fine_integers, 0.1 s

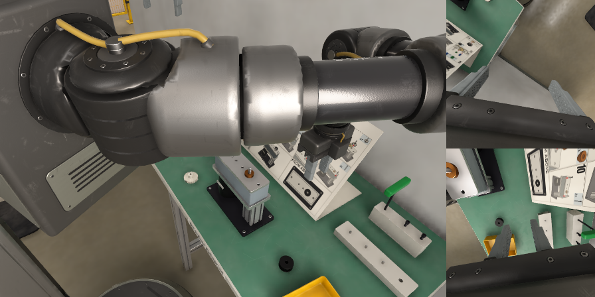R 422 -388 1044, 0 0 -100, 91 -41 0, 36. L 582 188 1256, 0 0 -100, 0 100 0, 110. Base. Camera -92 -473 1554, 61 41 -68, 55 -83 0
42191,-38753,104357,26334,17113,-35,3574,58249,18808,125622,0,-31408,-5,11000,0,0,0

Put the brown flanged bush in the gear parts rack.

40369,-33277,104538,26388,17150,-22,3574,58236,18807,125647,0,-31414,2,11000,1,0,1
